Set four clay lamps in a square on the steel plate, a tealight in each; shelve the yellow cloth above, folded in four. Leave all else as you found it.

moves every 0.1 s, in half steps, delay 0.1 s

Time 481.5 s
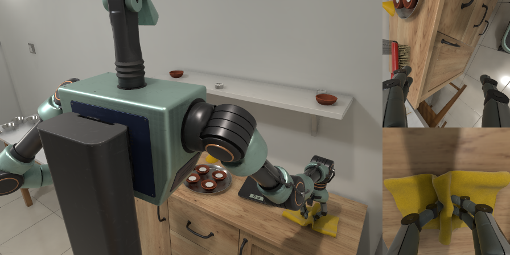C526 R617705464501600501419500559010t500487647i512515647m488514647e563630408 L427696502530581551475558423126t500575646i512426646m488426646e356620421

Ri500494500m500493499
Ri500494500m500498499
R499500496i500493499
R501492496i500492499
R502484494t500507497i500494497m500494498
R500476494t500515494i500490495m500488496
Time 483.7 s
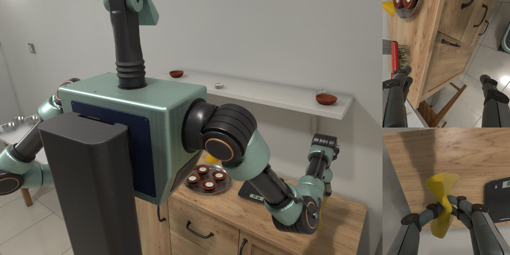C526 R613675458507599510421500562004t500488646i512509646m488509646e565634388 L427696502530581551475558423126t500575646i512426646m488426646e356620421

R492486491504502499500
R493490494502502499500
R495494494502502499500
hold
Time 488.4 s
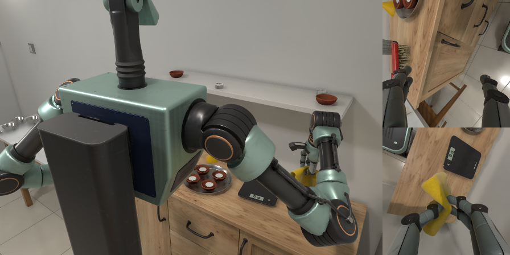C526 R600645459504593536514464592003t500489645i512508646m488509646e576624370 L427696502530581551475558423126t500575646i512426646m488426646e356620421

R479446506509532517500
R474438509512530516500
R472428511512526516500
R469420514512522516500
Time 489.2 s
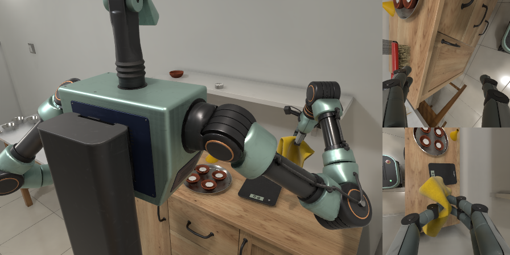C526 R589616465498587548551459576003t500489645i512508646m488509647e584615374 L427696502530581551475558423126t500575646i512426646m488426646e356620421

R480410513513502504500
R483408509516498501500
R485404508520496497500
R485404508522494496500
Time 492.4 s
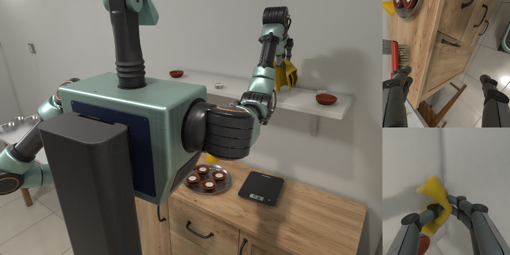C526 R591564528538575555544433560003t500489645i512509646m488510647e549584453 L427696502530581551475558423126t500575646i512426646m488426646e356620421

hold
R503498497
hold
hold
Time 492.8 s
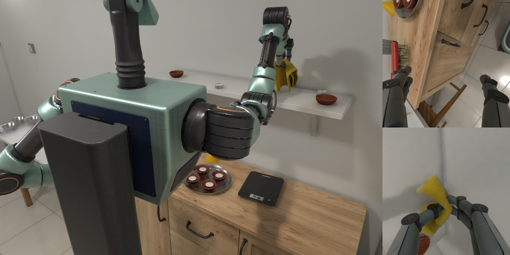C526 R591564528538574555544433560003t500489645i512509646m488510647e549584453 L427696502530581551475558423126t500575646i512426646m488426646e356620421

hold
hold
hold
hold
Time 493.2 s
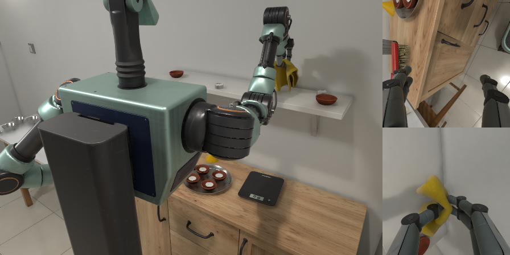C526 R591564528538574555544433560003t500489645i512509646m488510647e549584453 L427696502530581551475558423126t500575646i512426646m488426646e356620421

hold
hold
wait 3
R499496496497496495500
R497494495495488490500
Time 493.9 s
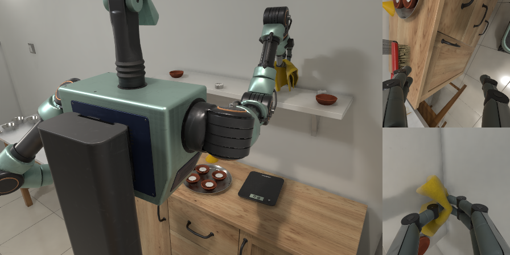C526 R591564528538574555544433560003t500489645i512509646m488510647e549584453 L427696502530581551475558423126t500575646i512426646m488426646e356620421

R495492494492482485500
R496492493491478481500
R496490493490474478500
R496490493488472478500
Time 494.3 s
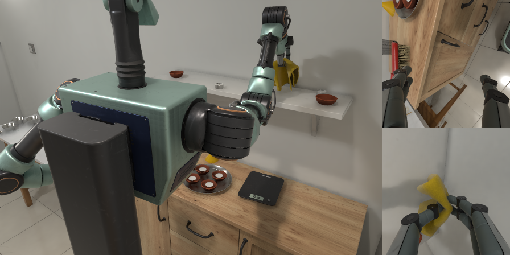C526 R590563527539573556528433569003t500489645i512509646m488509647e548584453 L427696502530581551475558423126t500575646i512426646m488426646e356620421

R496490493486470477500
R496490493486470475500
R496492493486472475500
R496494493486472475500
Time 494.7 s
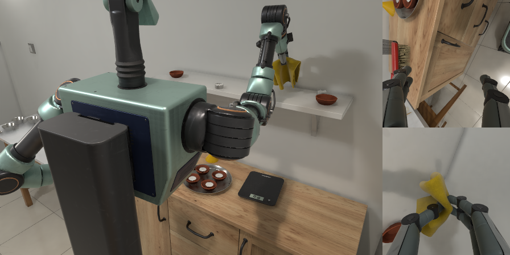C526 R590561526539572557501438578003t500489645i512509646m488509647e548585453 L427696502530581551475558423126t500575646i512426646m488426646e356620421

R496494493486472477500
R497494495486472477500
R497494495488472478500
R497494495486472477500
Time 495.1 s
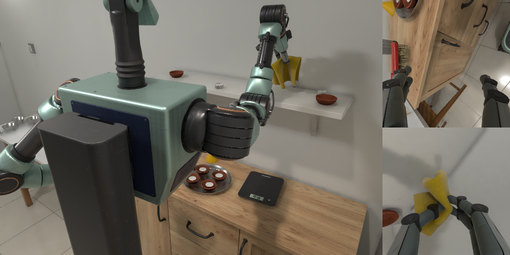C526 R589561526540571557476448582003t500489645i512509646m488509647e547585453 L427696502530581551475558423126t500575646i512426646m488426646e356620421

R497494495486472477500
R495494494486472477500
R495496494486472475500
R495498494484472477500
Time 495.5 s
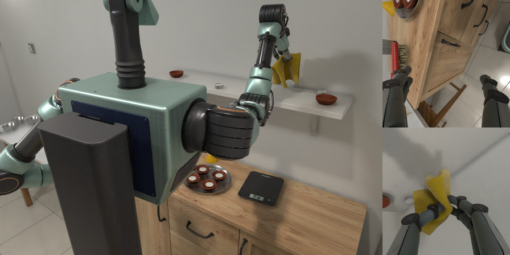C526 R588560525540571559453461579003t500489645i512509646m488509647e547585453 L427696502530581551475558423126t500575646i512426646m488426646e356620421

R495496494484472477500
R495496494484472477500
R497496495484472477500
R497498497484472477500
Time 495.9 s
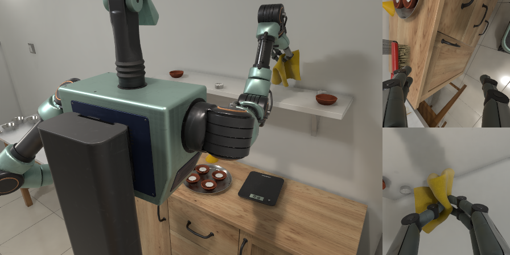C526 R588560525540570558433480571002t500489645i512509646m488509647e546586454 L427696502530581551475558423126t500575646i512426646m488426646e356620421

R497496497486472477500
R498498499486472477500
R498498499484472477500
R500500500484474477500
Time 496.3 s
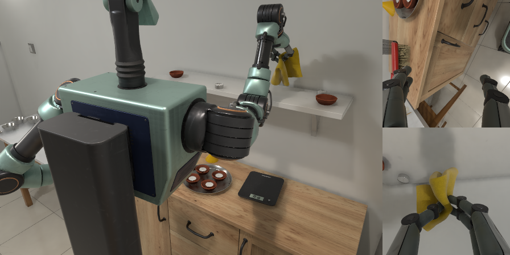C526 R587560525540570559418499558002t500489645i512509646m488509646e546586454 L427696502530581551475558423126t500575646i512426646m488426646e356620421

R498500499484472477500
R498500501483472478500
R499500502481472478500
R500498500481474478500
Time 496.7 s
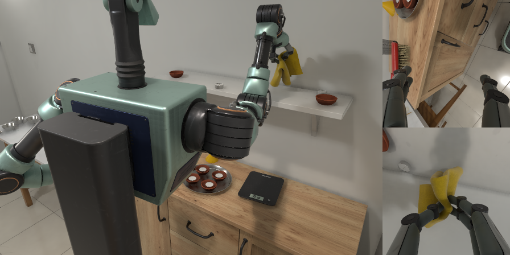C526 R587560526540571558410518540002t500489645i512509646m488509646e545585454 L427696502530581551475558423126t500575646i512426646m488426646e356620421

R500500500481472478500
R500500500483472480500
R502500501483472480500
R504500501483472480500
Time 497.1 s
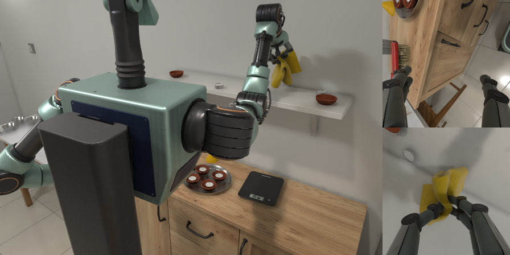C526 R587560527539572557408536518002t500489645i512509646m488508646e545584454 L427696502530581551475558423126t500575646i512426646m488426646e356620421

R503502503483470478500
R503504503483472478500
R503504503483472478500
R503502503483472480500
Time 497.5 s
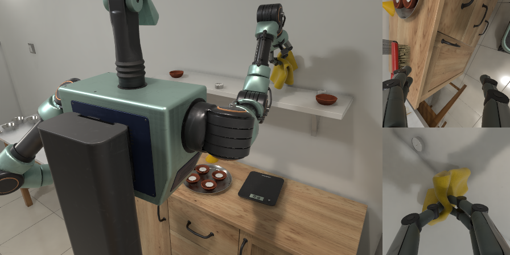C526 R588561528539574555413550495002t500489645i512509646m488508646e546583454 L427696502530581551475558423126t500575646i512426646m488426646e356620421

R505502504483470480500
R505504504483470480500
R505506504483472480500
R505506504484474483500
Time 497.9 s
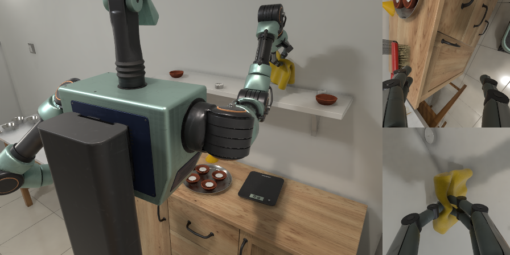C526 R588562530538575554424559472002t500489645i512509646m488508646e546582454 L427696502530581551475558423126t500575646i512426646m488426646e356620421

R505504506486474485500
R505502504487478486500
R504502501489482488500
R502502501493484490500
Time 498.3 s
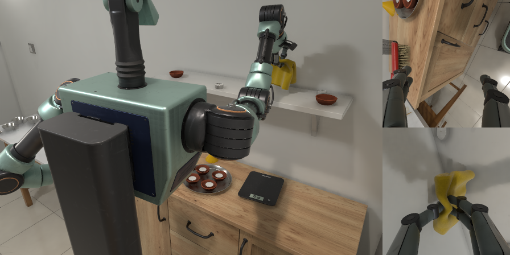C526 R589563531537576553437562454002t500489645i512509646m488508646e547580454 L427696502530581551475558423126t500575646i512426646m488426646e356620421

R502502501494488492500
R502502501495492494500
hold
hold
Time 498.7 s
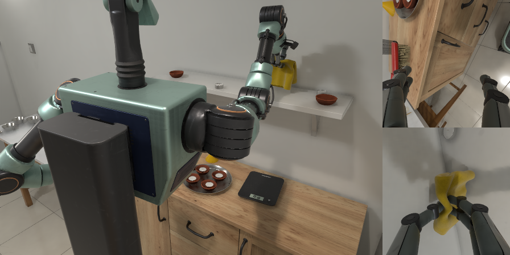C526 R590564532537577552444563447002t500490645i512509647m488508646e547580454 L427696502530581551475558423126t500575646i512426646m488426646e356620421

hold
hold
hold
hold
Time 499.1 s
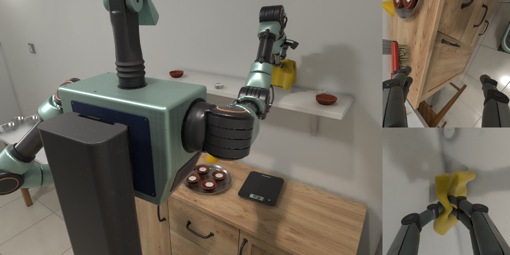C526 R590564532537577552444563447002t500490645i512509647m488508646e547580454 L427696502530581551475558423126t500575646i512426646m488426646e356620421

hold
hold
hold
hold
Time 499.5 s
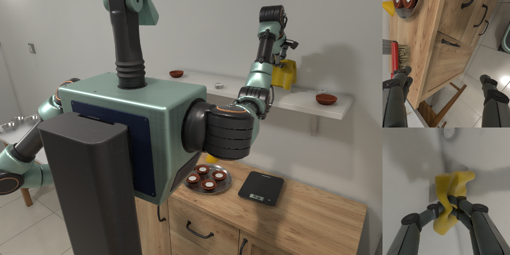C526 R590564532537577552444563447002t500490645i512509647m488508646e547580454 L427696502530581551475558423126t500575646i512426646m488426646e356620421

hold
hold
hold
hold
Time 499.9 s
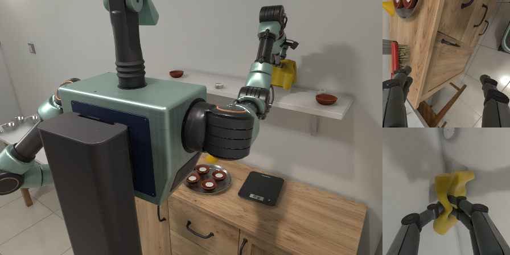C526 R590564532537577552444563447002t500490645i512509647m488508646e547580454 L427696502530581551475558423126t500575646i512426646m488426646e356620421

hold
R506498502
R512498510
R516500515498500501500
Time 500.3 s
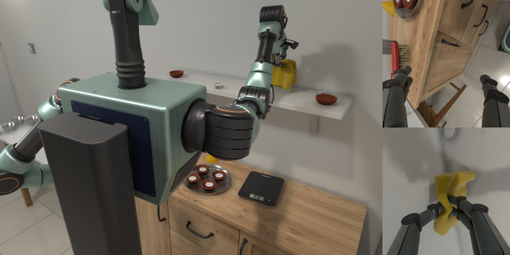C526 R590564533537577552444563447002t500490645i512509647m488508646e547580454 L427696502530581551475558423126t500575646i512426646m488426646e356620421

R522502519
R523504521498498501500
R523506521498498501500
R520510518498498499500
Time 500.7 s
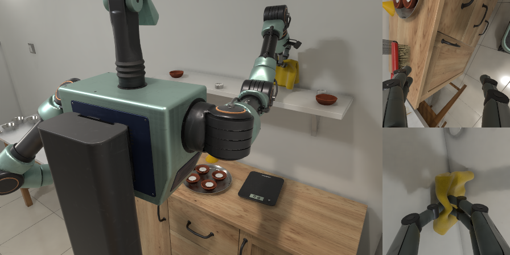C526 R595565538536578551443561445002t500490645i512509647m488508646e549574454 L427696502530581551475558423126t500575646i512426646m488426646e356620421

R517516513
R506516500
R494512484
R486510471
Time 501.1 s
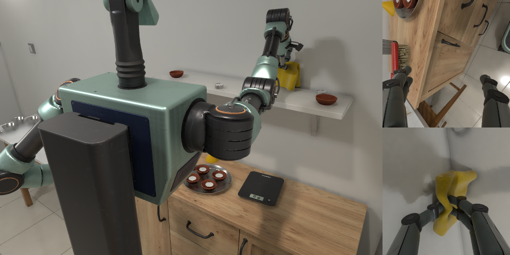C526 R597568540536579550444561444002t500490645i512509647m488508646e550572454 L427696502530581551475558423126t500575646i512426646m488426646e356620421

R480506467502500499500
R479506465
R479508465502500499500
R479512465502502499500
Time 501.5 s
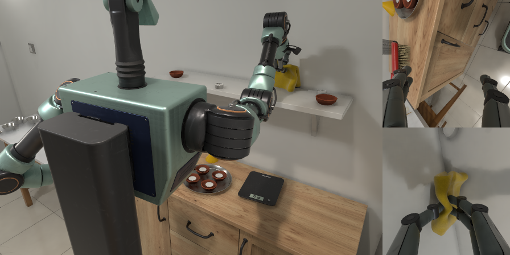C526 R593570534536578552444562446002t500490645i512509647m488508646e549581453 L427696502530581551475558423126t500575646i512426646m488426646e356620421

R481516465504502499500
R481518465504500499500
R481520465505500497500
R482520468505500497500
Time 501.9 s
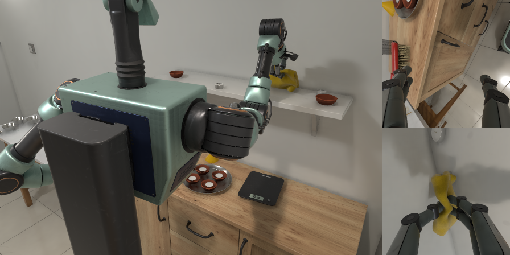C526 R589574527537576554444565448002t500490645i512509647m488508646e546592452 L427696502530581551475558423126t500575646i512426646m488426646e356620421

R482524468506500500500
R484526468
R486528469504500501500
R488526471504500499500
